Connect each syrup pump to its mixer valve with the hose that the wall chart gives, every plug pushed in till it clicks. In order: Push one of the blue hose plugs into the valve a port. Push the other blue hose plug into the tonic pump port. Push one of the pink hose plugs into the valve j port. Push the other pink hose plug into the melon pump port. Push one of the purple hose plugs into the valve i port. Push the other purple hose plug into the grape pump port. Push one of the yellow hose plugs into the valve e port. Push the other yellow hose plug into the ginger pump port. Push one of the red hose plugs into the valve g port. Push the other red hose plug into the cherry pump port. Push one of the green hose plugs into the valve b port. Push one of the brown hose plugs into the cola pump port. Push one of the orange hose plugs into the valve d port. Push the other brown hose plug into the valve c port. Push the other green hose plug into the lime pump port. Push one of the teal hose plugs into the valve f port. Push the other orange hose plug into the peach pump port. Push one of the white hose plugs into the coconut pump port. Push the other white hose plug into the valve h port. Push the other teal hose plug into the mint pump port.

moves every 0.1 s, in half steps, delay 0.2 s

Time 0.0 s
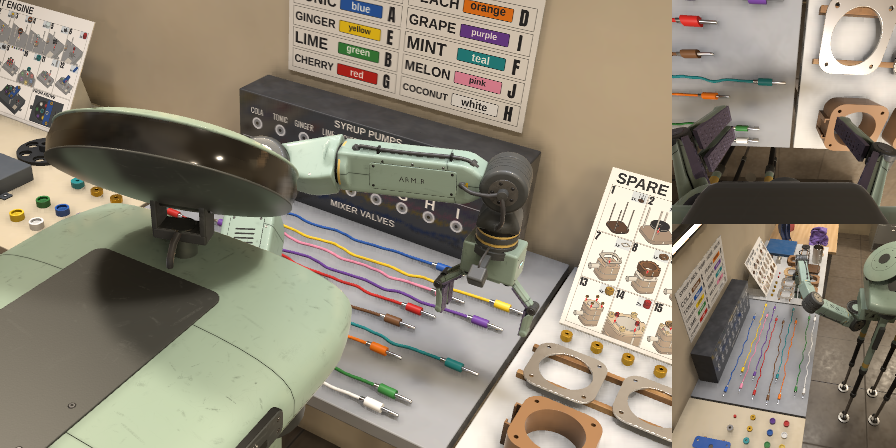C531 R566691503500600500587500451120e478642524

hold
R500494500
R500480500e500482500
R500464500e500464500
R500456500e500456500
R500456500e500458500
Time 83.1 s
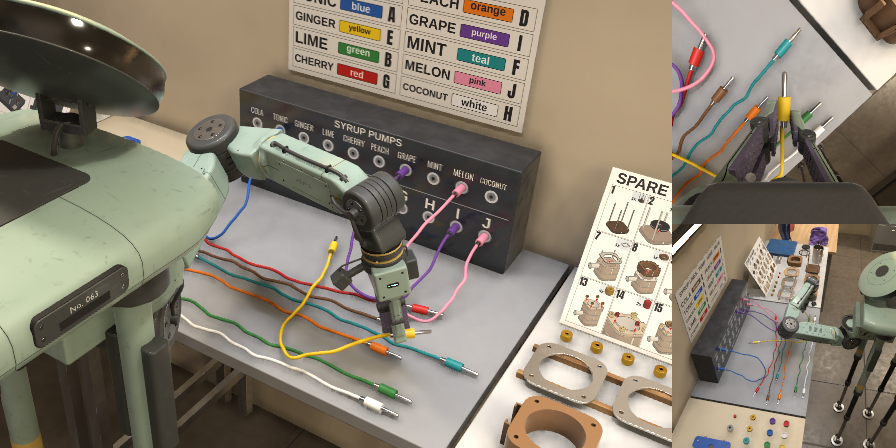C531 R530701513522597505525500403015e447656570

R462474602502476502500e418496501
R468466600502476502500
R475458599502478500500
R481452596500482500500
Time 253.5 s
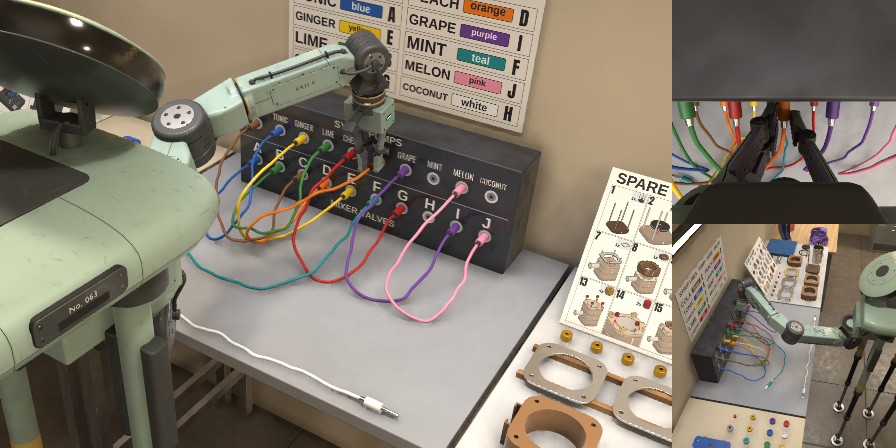C531 R525682617511598518585500447015e441649569

hold
R502502502
R498502498502500498514
R498500498502500498513
R498500498
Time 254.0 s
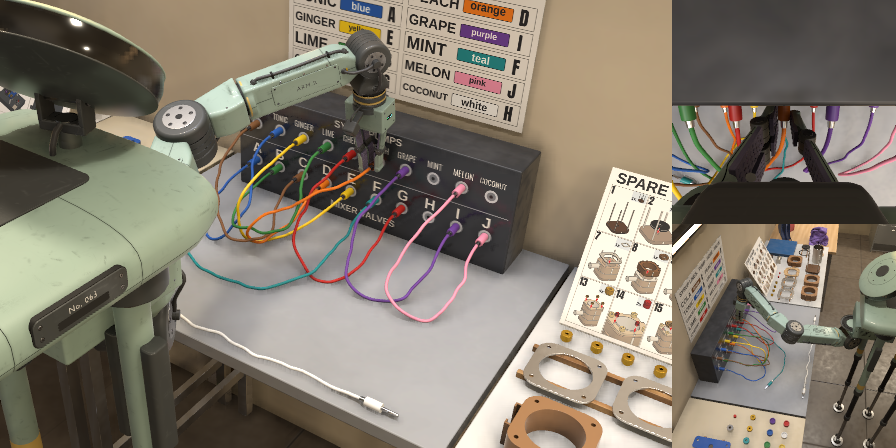C531 R525682617511598518585500447015e440649569

hold
R500496498
R499472494500502500500
R498448479500506500500e500472490
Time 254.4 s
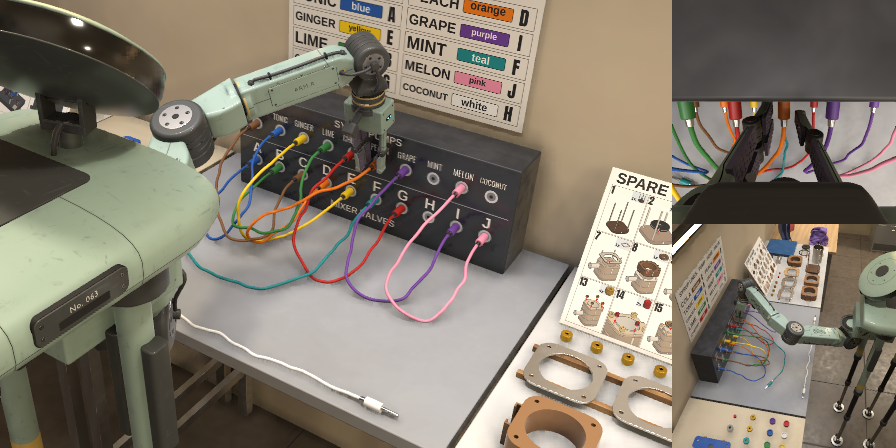C531 R525682617512597519585500447028e439648569

R498450444500516500500e482468488
R498464412500528500500
R498486395500534500500
R499500389498536500500
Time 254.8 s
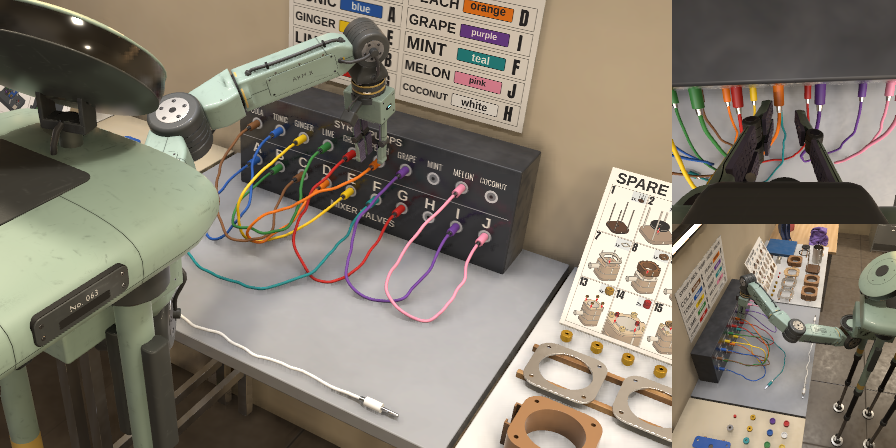C531 R525672608513597518580500440028e436643567

R500508387498538502500e469504500
R499510389498538502500e478502499
R499514391498538502500e483508503
R500518396498538502500e491514506
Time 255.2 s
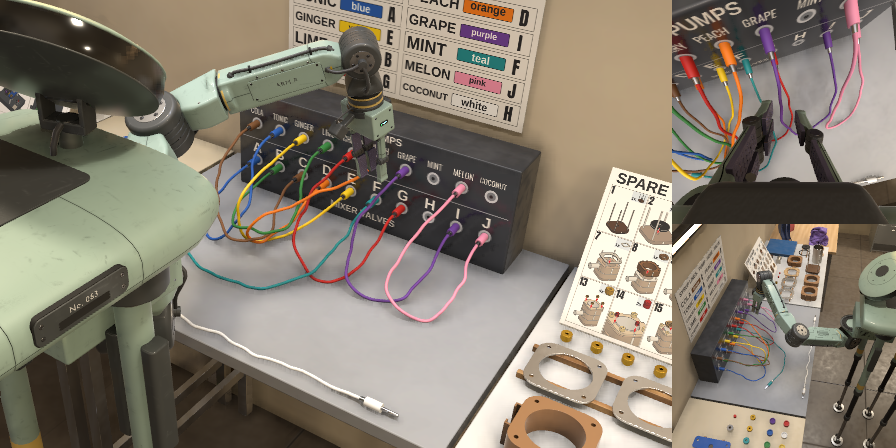C531 R525672584518597515561501420028e428644567

R501526402498536502500e496518507
R501530408498534500500e500520508
R500532412498532500500e502522509
R500534412498532502500e510520508
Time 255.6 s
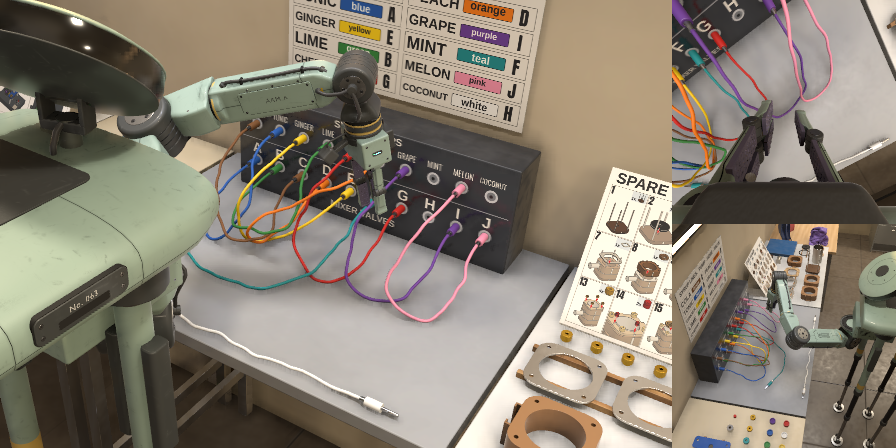C531 R524677562521597509537501407028e427647568

R502536413498532502500e517518508
R502536415498530500500e519520508
R500536414498532500500e523520507
R500534416498532502500e527516506
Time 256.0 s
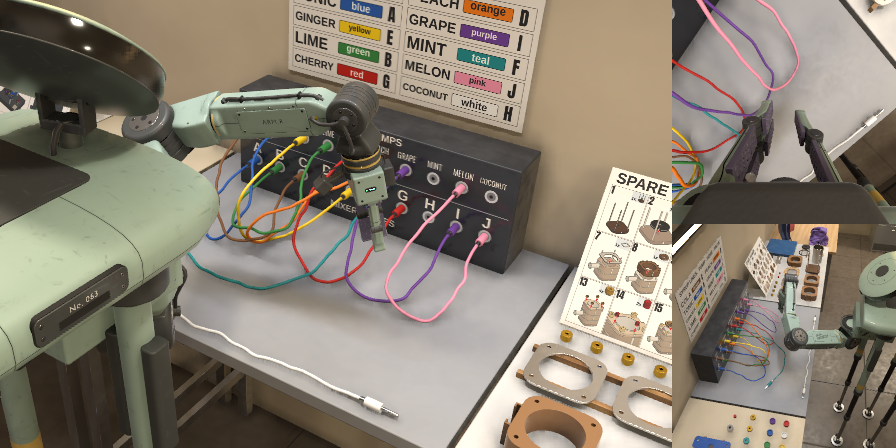C531 R525684542522597504514501401028e430651570

R500534414498532502500e534514505
R500536414500530500500e538512504
R500536414500530500500e542512503
R502534416498530500500e547512500
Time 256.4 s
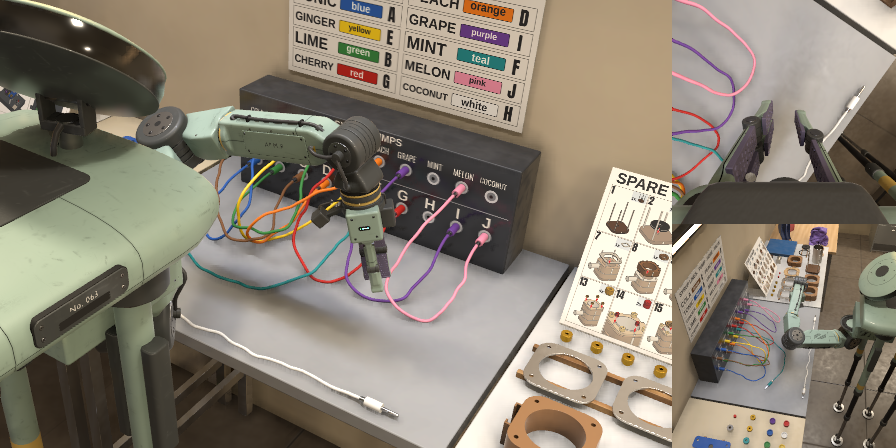C531 R524692523522598498490501401028e437653571

R500534416498532500500
R500534416498532500500
R499534418500530502500
R500532422500528502500
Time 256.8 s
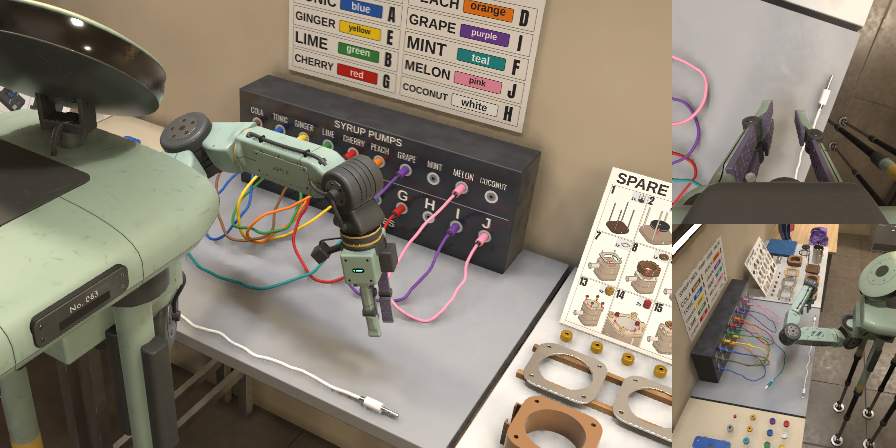C531 R524700505521598493467501406028e449656570

R500524441498522500500e546502487
R499518459498516500500
R498508479
hold
